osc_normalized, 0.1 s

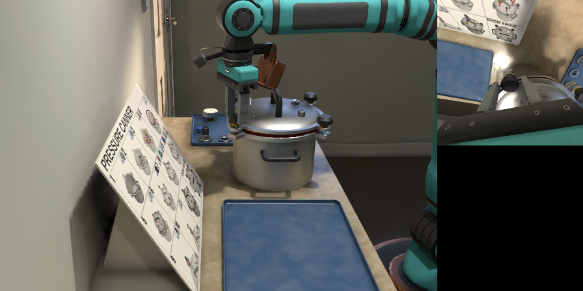R 681 72 1054, 0 0 -100, 35 -94 0, 47. Camera 820 1115 1439, -9 -91 -40, -100 9 0

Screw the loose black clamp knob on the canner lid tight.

[0.001, -0.001, -0.007, 0.000, 0.000, 0.000, 0.15]
